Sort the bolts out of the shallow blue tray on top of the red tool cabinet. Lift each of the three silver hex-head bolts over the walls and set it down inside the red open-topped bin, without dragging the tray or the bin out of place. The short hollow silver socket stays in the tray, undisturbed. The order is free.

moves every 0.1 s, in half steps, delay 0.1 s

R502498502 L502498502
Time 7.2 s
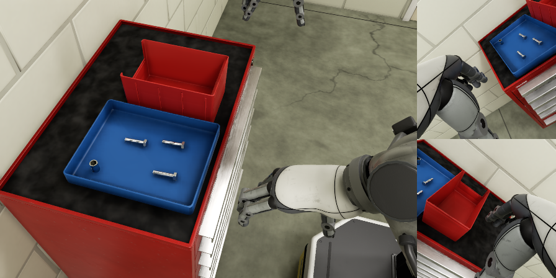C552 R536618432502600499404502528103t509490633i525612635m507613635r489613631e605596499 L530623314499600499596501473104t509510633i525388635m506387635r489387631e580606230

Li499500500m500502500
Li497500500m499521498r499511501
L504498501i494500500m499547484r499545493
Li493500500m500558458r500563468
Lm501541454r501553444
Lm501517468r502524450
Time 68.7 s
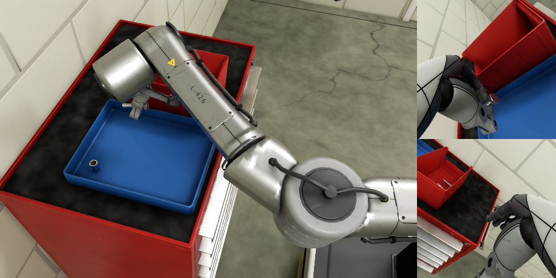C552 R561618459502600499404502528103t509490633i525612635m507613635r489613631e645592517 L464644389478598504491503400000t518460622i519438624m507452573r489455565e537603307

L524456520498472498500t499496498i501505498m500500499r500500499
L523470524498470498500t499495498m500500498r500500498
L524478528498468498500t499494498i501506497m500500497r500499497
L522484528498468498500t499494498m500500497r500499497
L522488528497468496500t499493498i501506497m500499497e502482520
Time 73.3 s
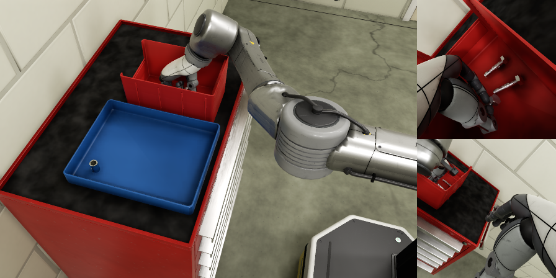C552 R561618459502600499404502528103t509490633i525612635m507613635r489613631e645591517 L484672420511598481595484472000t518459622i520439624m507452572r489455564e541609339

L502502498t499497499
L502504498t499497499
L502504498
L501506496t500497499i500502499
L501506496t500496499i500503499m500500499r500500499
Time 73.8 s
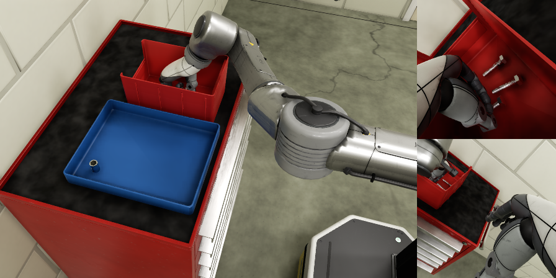C552 R561618459502600499404502528103t509490633i525612635m507613635r489613631e645591517 L484673420511598481595484472000t518457622i520442623m506452573r489455565e541610340

L502502498t500496499i500504499m500500498r500499498
Lt500496498i500504498m500500497r500499497
Lt500495498i501505498
L504490497t498503505i499496505m501500500r500501500
L504482497t494525514i496472515m500502504r500502505
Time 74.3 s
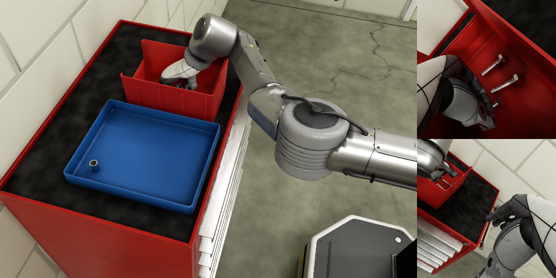C552 R561618459502600499404502528103t509490633i525612635m507613635r489613631e645591517 L484674420511598481595484472000t519455622i520443623m507452570r489454562e541611340

L502470500t491549512i496451512m500501508r500503507
L502458502t492549505i498454504m500500505r500502507
L503444504i501473497m500499506r500500505
L503434507502502502500
L503428504
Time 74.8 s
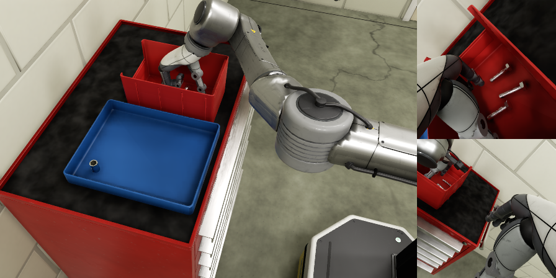C552 R561618459502600499404502528103t509490633i525612635m507613635r489613631e645591517 L484663422511598482595484472071t509508633i516389635m507453578r489457571e541606340

L504424501502502502500e503458504
L506422499505502503500
L507422495505504503500
L509426486507506503500
L516430477507506503500
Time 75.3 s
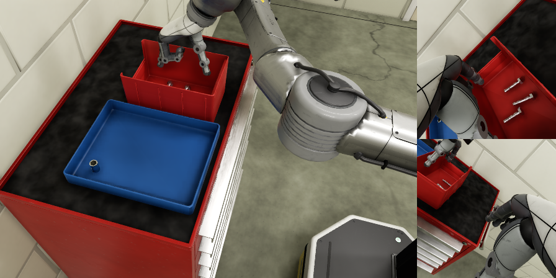C552 R561618459502600499404502528103t509490633i525612635m507613635r489613631e645592517 L485642422508599485594488468074t509510633i517388634m507453580r489457571e541595338

L521440459507508503500
L527450448507510503500e490478427
L531460439506510501500e491478424
L534466434504510501500
L534472434504510501500
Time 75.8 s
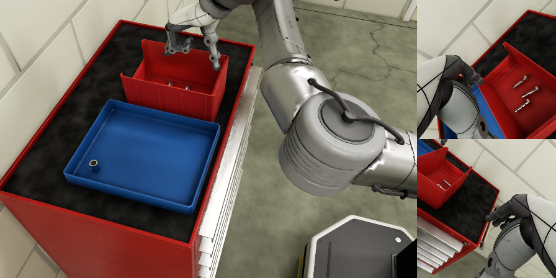C552 R561618459502600499404502528103t509490633i525612635m507613635r489613631e645591517 L492628410503600491591494460074t509510633i517387634m507453580r489457571e538588319

L534478432504510499500
L535482430504510499500
L537482430504512499500
L537484430504512499500
L537484430504510499500
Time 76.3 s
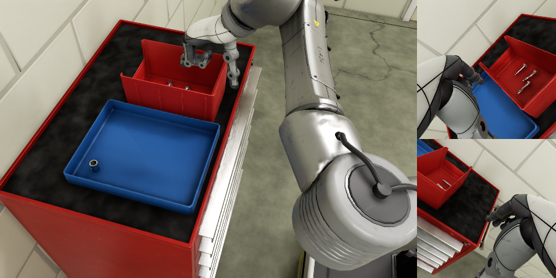C552 R561618459502600499404502528103t509490633i525612635m507613635r489613631e645591517 L501623392500600495587498451074t509510633i517387634m507453580r489457571e540586296

L536486432504510499500
L534488436504510499500e525492428
L529492441502508500500
L525492452502506500500
L518494466502504498500
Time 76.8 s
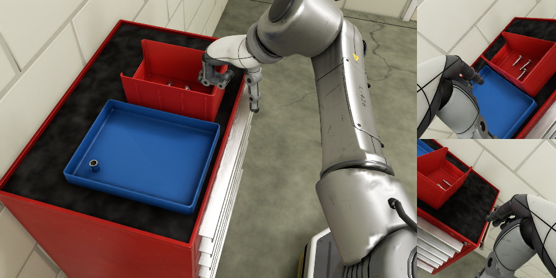C552 R561618459502600499404502528103t509490633i525612635m507613635r489613631e645592517 L510619376498600499583501444074t509510633i517387634m507453580r489457571e546585275

L512496475502504498500
L508498486
hold
hold
hold
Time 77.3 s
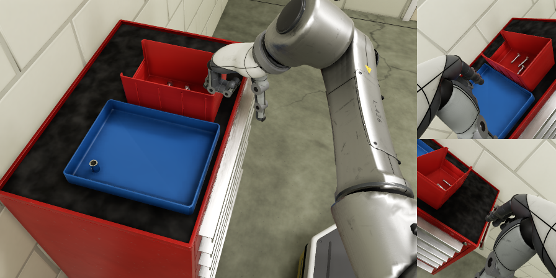C552 R561618459502600499404502528103t509490633i525612635m507613635r489613631e645592517 L512619372499600500581501442074t509510633i517387634m507453580r489457571e549585268

hold
hold
L502498500
hold
hold
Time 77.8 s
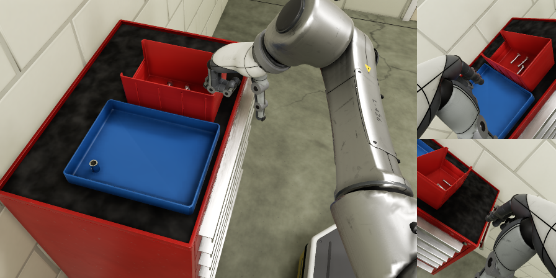C552 R561618459502600499404502528103t509490633i525612635m507613635r489613631e645592517 L512619372499600500581501442074t509510633i517387634m507453580r489457571e549584269

hold
hold
hold
hold
hold
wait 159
done
